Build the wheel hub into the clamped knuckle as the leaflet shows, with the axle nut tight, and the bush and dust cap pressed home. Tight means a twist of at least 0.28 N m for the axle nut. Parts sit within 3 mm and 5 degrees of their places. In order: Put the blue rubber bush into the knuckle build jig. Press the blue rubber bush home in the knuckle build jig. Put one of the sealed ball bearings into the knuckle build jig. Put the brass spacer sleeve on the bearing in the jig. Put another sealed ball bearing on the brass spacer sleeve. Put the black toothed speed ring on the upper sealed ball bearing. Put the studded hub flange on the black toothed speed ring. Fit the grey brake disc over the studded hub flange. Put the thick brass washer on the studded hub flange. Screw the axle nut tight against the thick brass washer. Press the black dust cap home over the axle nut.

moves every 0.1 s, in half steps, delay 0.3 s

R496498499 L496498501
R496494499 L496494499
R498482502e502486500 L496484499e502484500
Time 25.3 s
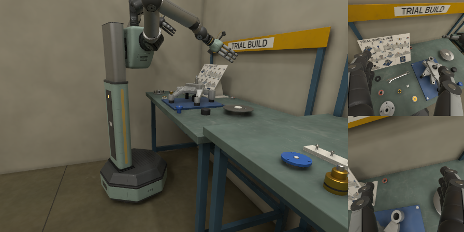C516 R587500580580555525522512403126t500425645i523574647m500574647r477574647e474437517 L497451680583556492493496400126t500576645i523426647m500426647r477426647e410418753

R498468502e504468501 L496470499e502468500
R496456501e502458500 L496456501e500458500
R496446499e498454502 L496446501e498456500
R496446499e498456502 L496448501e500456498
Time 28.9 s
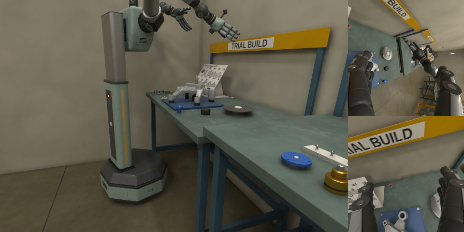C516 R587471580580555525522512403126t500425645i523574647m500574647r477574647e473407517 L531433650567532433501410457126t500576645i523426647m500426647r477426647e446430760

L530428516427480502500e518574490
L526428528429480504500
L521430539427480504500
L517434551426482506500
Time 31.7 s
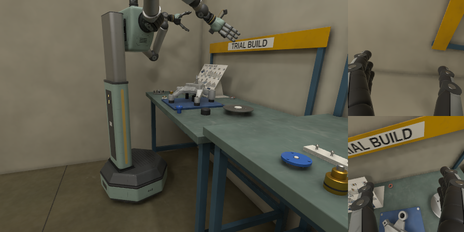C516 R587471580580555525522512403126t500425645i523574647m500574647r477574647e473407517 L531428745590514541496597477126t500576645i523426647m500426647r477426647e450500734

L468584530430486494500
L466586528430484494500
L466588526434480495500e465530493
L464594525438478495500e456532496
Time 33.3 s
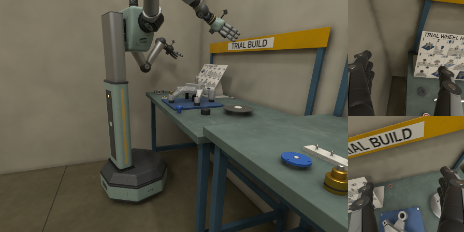C516 R587471580580555525522512403126t500425645i523574647m500574647r477574647e473407517 L513499760581553527532500405126t500576645i523426647m500426647r477426647e438523699

L498498500
hold
L496496497
hold
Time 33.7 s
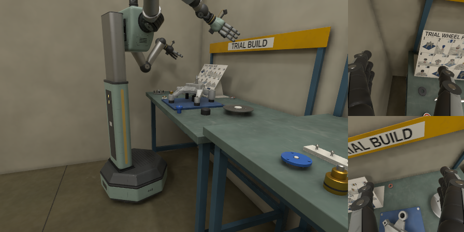C516 R587471580580555525522512403126t500425645i523574647m500574647r477574647e473407517 L513499760580553527532500405126t500576645i523426647m500426647r477426647e437523700

hold
hold
hold
hold
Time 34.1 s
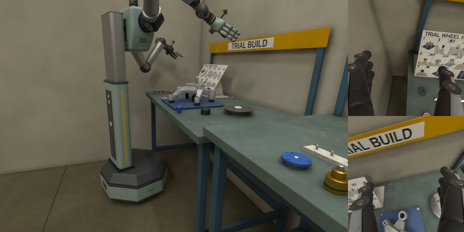C516 R587471580580555525522512403126t500425645i523574647m500574647r477574647e473407517 L512499760580553527532500405126t500576645i523426647m500426647r477426647e437523700

Le496500512
Le493500523
hold
hold
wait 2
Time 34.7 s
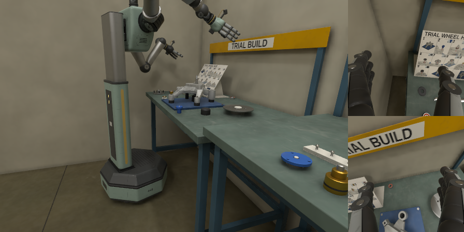C516 R587471580580555525522512403126t500425645i523574647m500574647r477574647e473407517 L513499760580553527532500405126t500576645i523426647m500426647r477426647e436523703

B496502502
B486509506
B472517511
B462523516
B458525518
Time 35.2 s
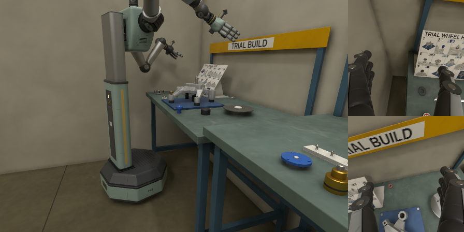C516 R587471581579555526523512403126t500425645i523574647m500574647r477574647e471407517 L512499760580553527532500405126t500576645i523426647m500426647r477426647e432524703

B460523516
B471517512
B485509507
hold
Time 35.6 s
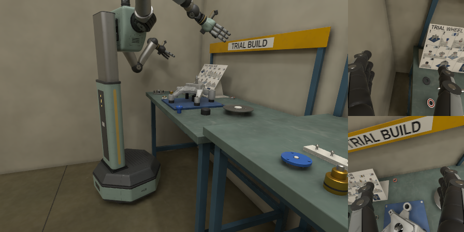C516 R568470587578555529527512405126t500425645i523574647m500574647r477574647e457407517 L484498762579553531537500407126t500576645i523426647m500426647r477426647e409524702

hold
L504502503
hold
hold
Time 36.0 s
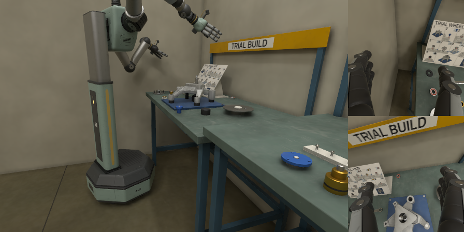C516 R563471589578555531529512405126t500425645i523574647m500574647r477574647e455408518 L477498763578553532538500408126t500576645i523426647m500426647r477426647e405523701

hold
hold
hold
hold
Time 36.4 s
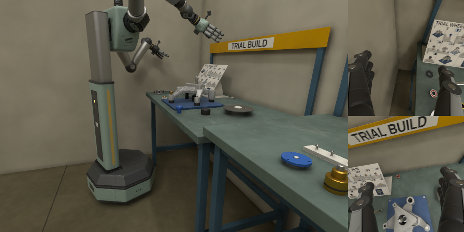C516 R563470589578555531529512405126t500425645i523574647m500574647r477574647e454407518 L477498763578553532538500408126t500576645i523426647m500426647r477426647e404524701

hold
Ri500503499r500503499
Ri500512495r500512495
Ri500518491r500518491
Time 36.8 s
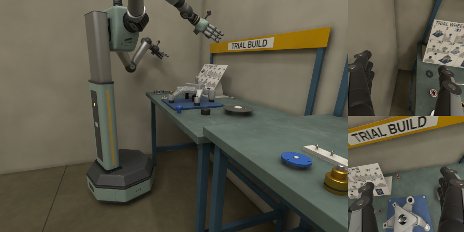C516 R564471589578555531529512405126t500425645i523574647m500574647r477574647e455407518 L477499763578553532538500408126t500576645i523426647m500426647r477426647e404523701

Ri500518490r500518490
Ri500518487r500518487
hold
hold
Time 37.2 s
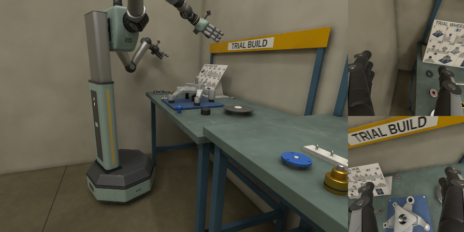C516 R563471589578555531529512405126t500425645i523587641m500574647r477587641e454407518 L477499763578553532538500408126t500576645i523426647m500426647r477426647e404523701

hold
R510494497510508501500t500501500i500504496r500504496
R529492496522518501500t500504500m500496500
R549490493534530503500t500507500m500493500
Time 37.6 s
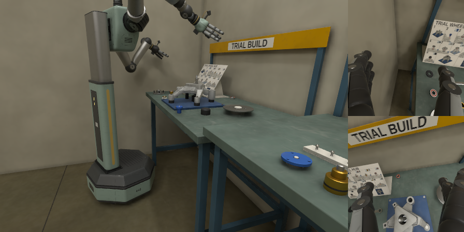C516 R564471589578555531529512405126t500424645i523599633m500574647r477599633e454407518 L477499763578553532538500408126t500576645i523426647m500426647r477426647e404523701

R564486491544538504500t500510500m500490500
R574482492552544503500t500511500m500490500
R577478495554548502500t500509500m500489500
R573472498557544498500t500508499m500489499
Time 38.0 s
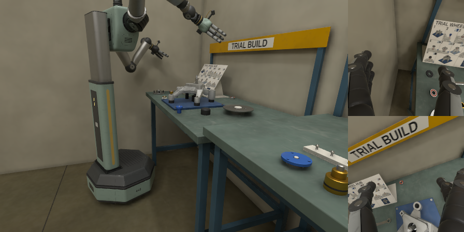C516 R574469587582550527509535407117t500431645i523599633m500566647r477599633e462411517 L477499763578553532538500408126t500576645i523426647m500426647r477426647e404523701

R566468501559542494500t500506499m500489499
R562464505562538491500t500506500m500490500
R557462510561536486500t500507500m500490500
R555456512561536484500t500508500m500489500
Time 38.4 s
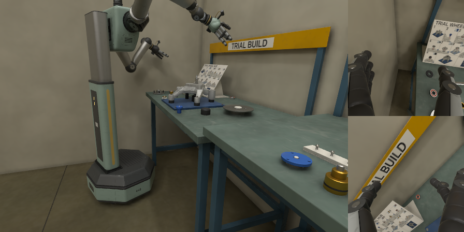C516 R591463586590539517482571432094t500441645i523599633m500553646r477599633e475420518 L477499763578553532538500408126t500576645i523426647m500426647r477426647e404524701

R553452513563536485500t500509500m500488500
R539458510563534483500t500509500m500495500
R525466508564530479500t500509500m500495500
R518464504564528477500t500509500
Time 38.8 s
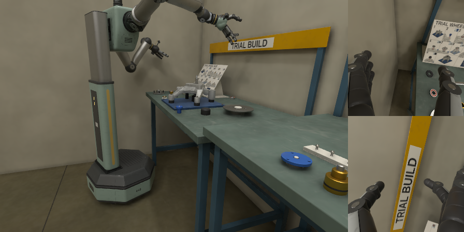C516 R604454588597523506479595477074t500449645i523599633m500540646r477599633e487430521 L477499763578553532538500408126t500576645i523426647m500426647r477426647e404524701

R516462502564526477500t500508500
R510464501564526477500t500500499m500494500
R504470499564528479500t500510498i500502498m500480496r500502498
R499480496564528479500t500502500i500504496m500501500r500504496
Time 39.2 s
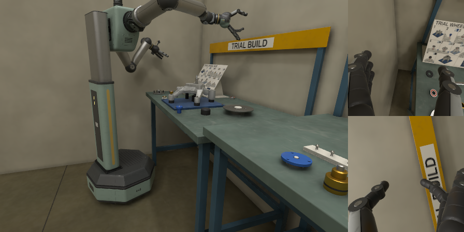C516 R610446588599507493495596526060t500458645i523599633m500536646r477598633e494436525 L477499763578553532538500408126t500576645i523426647m500426647r477426647e404524701

R495488495564526479500t500504500i500504496m500501500
R491492495564526479500i500507494m500510502r500507494
R489494494561526480500
R488496496547520484500i500504496r500504496
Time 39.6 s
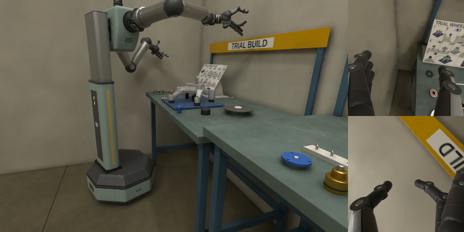C516 R611442587597499474519572567050t500462645i523598633m500530646r477598633e502443530 L477499763578553532538500408126t500576645i523426647m500426647r477426647e404524701

R490494497532514490500i500501499r500501499e523516523
R491494495523510491500e521518525
R489498492521510493500e521528525 Le502500500
R489496492523510493500e519532525
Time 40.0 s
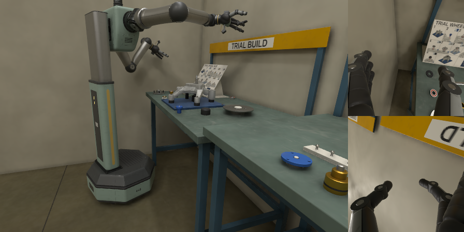C516 R610442587591499459538541583053t500463645i523602629m500534647r477602629e507448535 L477499763578553532538500408126t500576645i523426647m500426647r477426647e404523701

R486504488529512494500e517544523
R478516485535518493500e511556522
R470518482540522491500e507558521
R465524479544524490500e505558521
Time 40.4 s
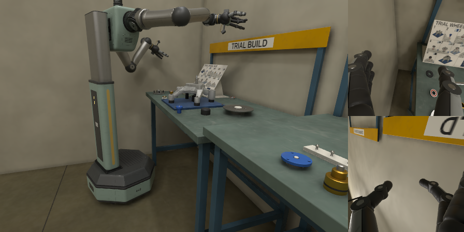C516 R609443586588502453545524586054t500463645i523603629m500534647r477603629e510454540 L477499763578553532538500408126t500576645i523426647m500426647r477426647e404523701

R457534478552530487500
R454546481561534486500
R459550488563534485500
R464550495565530483500
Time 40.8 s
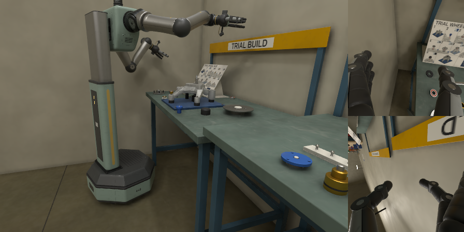C516 R602449581579514440561491579054t500463645i523603629m500535647r477603629e511467544 L477499763578553532538500408126t500576645i523426647m500426647r477426647e404523701

R469548502565526483500
R473550508565522481500
R476552511566520479500
R478554511566522479500
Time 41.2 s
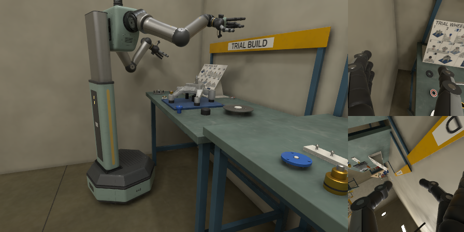C516 R595461580568535436571450549054t500463645i523603629m500535647r477603629e510479549 L477499763578553532538500408126t500576645i523426647m500426647r477426647e404523701

R476556511565526481500
R473560506563530483500
R469562502561534484500
R468562498561536486500
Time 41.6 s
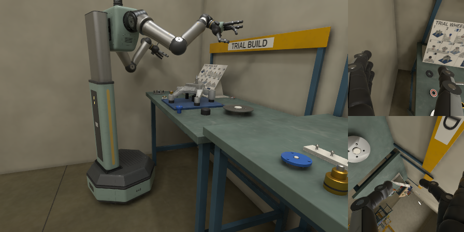C516 R590473583566554448566425506054t500463645i523603629m500534647r477603629e505490552 L477499763578553532538500408126t500576645i523426647m500426647r477426647e404523701

R465558493560536488500
R462558486558538488500
R452566479556546492500
R447570472551552495500
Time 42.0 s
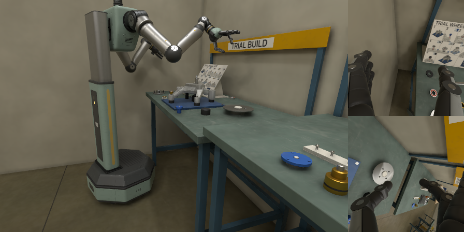C516 R584487582561568460552427455054t500463645i523603629m500535647r477603629e497501554 L477499763578553532538500408126t500576645i523426647m500426647r477426647e404523701

R446568468549554495500
R442564466545554494500
R437562461541554496500
R435558457537554497500
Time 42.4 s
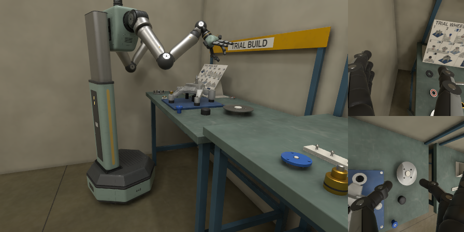C516 R574503577554579470524452416054t500463645i523603629m500535647r477603629e485511553 L477499763578553532538500408126t500576645i523426647m500426647r477426647e404523701

R432556452531554498500
R426554449526554500500
R422550449524556499500
R421546446524558501500
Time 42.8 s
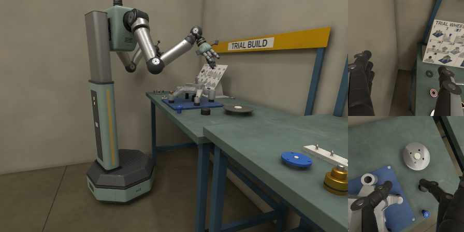C516 R560516568545585474485479403054t500463645i523603629m500535647r477603629e469516550 L477499763578553532538500408126t500576645i523426647m500426647r477426647e404523701

R421540446518558501500
R417536446512554500500
R415532446508550501500
R413528445506548503500
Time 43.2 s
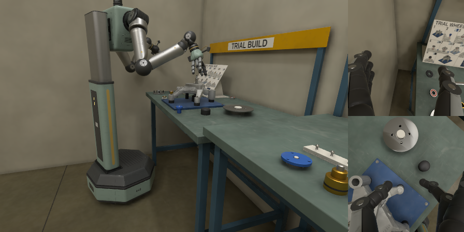C516 R543527557535590473446496416054t500463645i523603629m500535647r477603629e452517545 L477499763578553532538500408126t500576645i523426647m500426647r477426647e404523700

R412526447504546503500e427474472
R414530448502546502500e428474478
R418540450504550503500e433478489
R431554458504546503500
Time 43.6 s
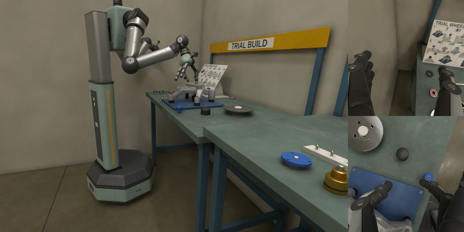C516 R525534545524592468419500441054t500463645i523603629m500535647r477603629e435513539 L477499763578553532538500408126t500576645i523426647m500426647r477426647e404523701

R455570473502528500500
R478574487500510500500
R490560497
R496538501
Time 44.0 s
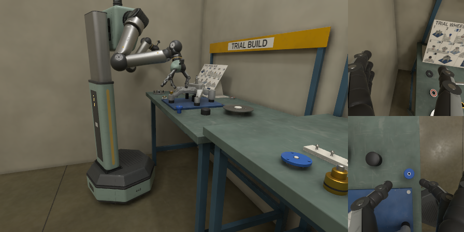C516 R511546537512593465405500468054t500463645i523603629m500535647r477603629e422512541 L477499763578553532538500408126t500576645i523426647m500426647r477426647e405523700

hold
hold
R498498500
hold
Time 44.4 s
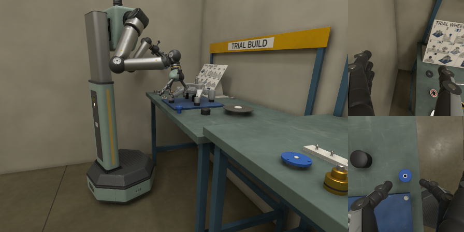C516 R510556536512593465405500469054t500463645i523603629m500535647r477603629e419515546 L477499763578553532538500408126t500576645i523426647m500426647r477426647e405523701

R498502500
R501510496
R503522494
R505532493
R507534491
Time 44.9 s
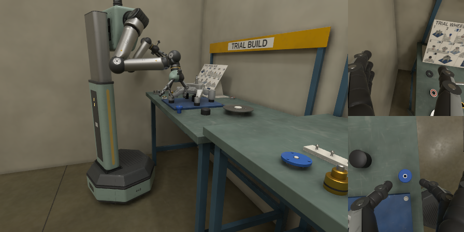C516 R510557536512593465405500468054t500463645i523603629m500535647r477603629e419516547 L477499763578553532538500408126t500576645i523426647m500426647r477426647e405523700

R505528493
R503518496
R498506498
hold
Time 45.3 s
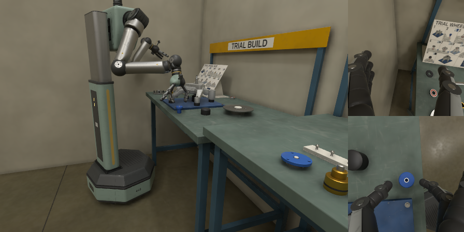C516 R512564534512593465405500469054t500463645i523603629m500535647r477603629e420520554 L477499763578553532538500408126t500576645i523426647m500426647r477426647e405523701

hold
hold
hold
hold
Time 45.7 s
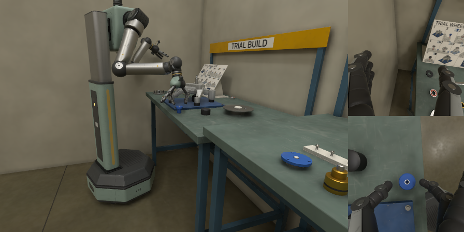C516 R512565534512593465405500469054t500463645i523603629m500535647r477603629e420520555 L477499763578553532538500408126t500576645i523426647m500426647r477426647e405523701

R496496499
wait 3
R498508500
R498516500
R498518500
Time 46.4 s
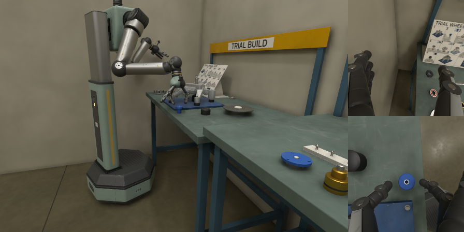C516 R512564534512593465405500469054t500463645i523603629m500535647r477603629e420520555 L477499763578553532538500408126t500576645i523426647m500426647r477426647e405523700

R498514500
R496514501
R496512501t500502500m500498500
R498506500t500505500m500495500
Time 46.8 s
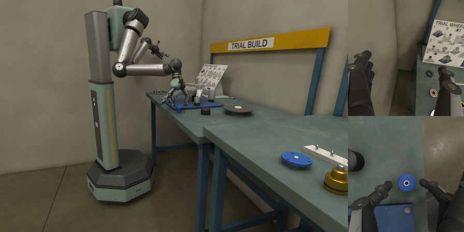C516 R512568534512593465405500469054t500463645i523603629m500535647r477603629e420522558 L477499763578553532538500408126t500576645i523426647m500426647r477426647e405523700

R498502500t500508500m500491500
Rt500511500m500489500
R498500500t500502500m500497499
Rt500506499i500497502m500491498r500497502
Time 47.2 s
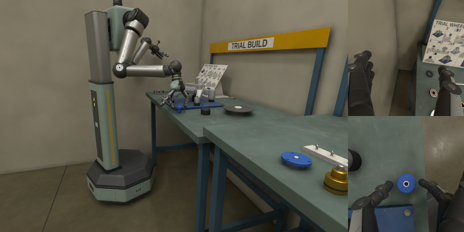C516 R512570534512593465405500469046t500467645i523603629m500530647r477603629e420523560 L477499763578553532538500408126t500576645i523426647m500426647r477426647e405523701

Rt500510497i500494505m500484495r500494505
Rt500514496i500494505m500480493r500494505
Ri500494505m500482494r500494505
Rt500513497i500494505m500482494r500494505
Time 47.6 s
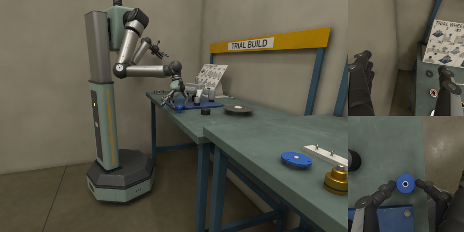C516 R512570534512593465405500469034t500472645i523600631m500524646r477600631e420523561 L477499763578553532538500408126t500576645i523426647m500426647r477426647e405523701

Ri500493505r500493505
R498494500i500493504r500493504
R498480500i500494504r500494504
R498460500500496500500i500493504r500493504
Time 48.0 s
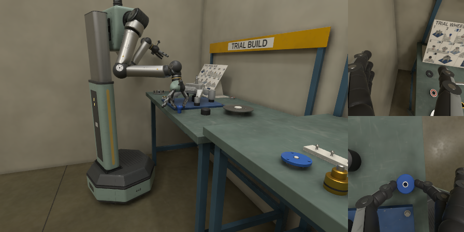C516 R512570534512593465405500469031t500474644i523593637m500523646r477593637e420523561 L477499763578553532538500408126t500576645i523426647m500426647r477426647e405523701

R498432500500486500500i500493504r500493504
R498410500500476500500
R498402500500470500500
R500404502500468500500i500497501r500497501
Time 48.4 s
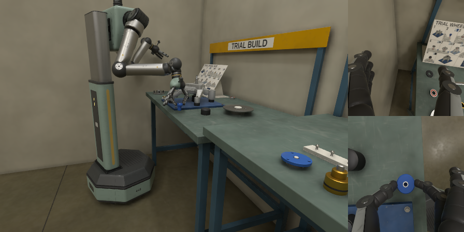C516 R512562534514593465407500464030t500475644i523584642m500522646r477584642e419520555 L477499763578553532538500408126t500576645i523426647m500426647r477426647e405523700

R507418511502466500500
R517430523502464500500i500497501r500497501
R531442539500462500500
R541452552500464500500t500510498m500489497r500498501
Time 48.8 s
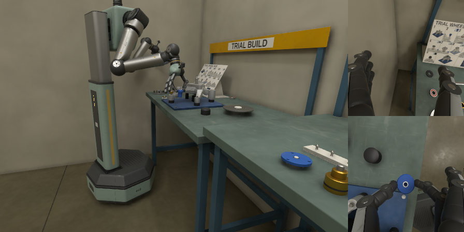C516 R512543535521593469418500443030t500475644i523580644m500522646r477580644e420519553 L477499763578553532538500408126t500576645i523426647m500426647r477426647e405523700

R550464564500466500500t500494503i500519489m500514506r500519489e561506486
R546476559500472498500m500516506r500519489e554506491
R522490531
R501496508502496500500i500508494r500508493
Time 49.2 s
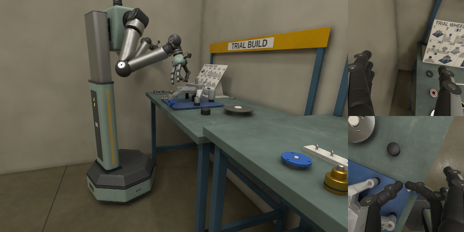C516 R521532546528593476436500423004t500485642i523583643m500507642r477582643e430520550 L477499763578553532538500408126t500576645i523426647m500426647r477426647e404523701

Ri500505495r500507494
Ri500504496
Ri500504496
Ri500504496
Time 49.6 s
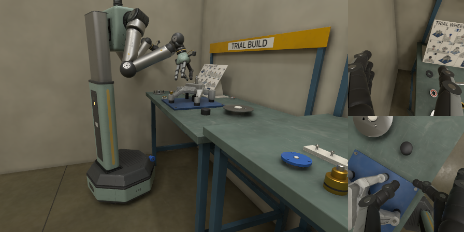C516 R524531550530593478441500419026t500477645i523599633m500521646r477599632e433521550 L477499763578553532538500408126t500576645i523426647m500426647r477426647e404524701

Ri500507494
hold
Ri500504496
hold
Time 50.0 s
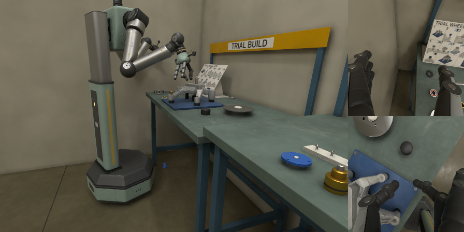C516 R525531550530593478441500419026t500477645i523599633m500521646r477602629e433521550 L477499763578553532538500408126t500576645i523426647m500426647r477426647e404524701

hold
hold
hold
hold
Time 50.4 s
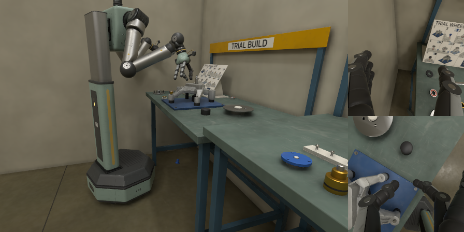C516 R524531550530593478441500419026t500477645i523602629m500521646r477602629e433521550 L477499763578553532538500408126t500576645i523426647m500426647r477426647e404524701

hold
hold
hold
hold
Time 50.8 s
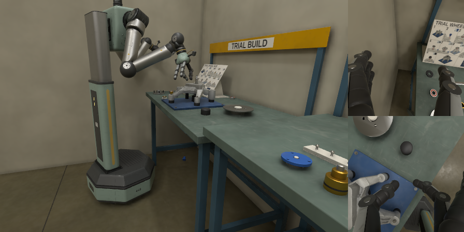C516 R524531550530593478441500419026t500477645i523602629m500521646r477602629e433521550 L477499763578553532538500408126t500576645i523426647m500426647r477426647e404524701

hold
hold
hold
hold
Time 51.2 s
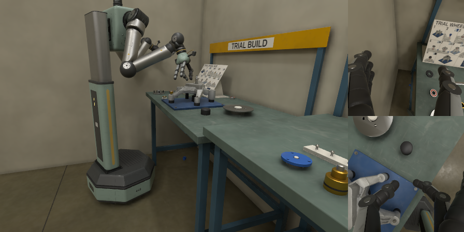C516 R524531550530593478441500419026t500477645i523602629m500521646r477602629e433521550 L477499763578553532538500408126t500576645i523426647m500426647r477426647e404524701

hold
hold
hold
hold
